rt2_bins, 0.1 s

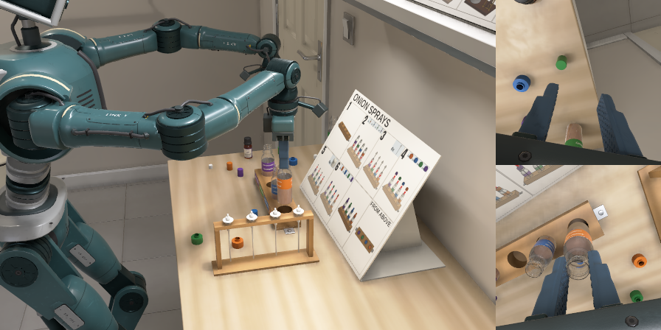R 563 -172 1015, 0 0 -100, -26 -97 0, 21. L 643 241 973, 12 -1 -99, 49 87 5, 42. Base. Camera 301 -1313 1575, 14 89 -44, 98 -17 -4

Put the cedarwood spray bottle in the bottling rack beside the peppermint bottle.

0 128 128 128 128 128 128 254 136 124 130 120 114 156 158 128 128 128
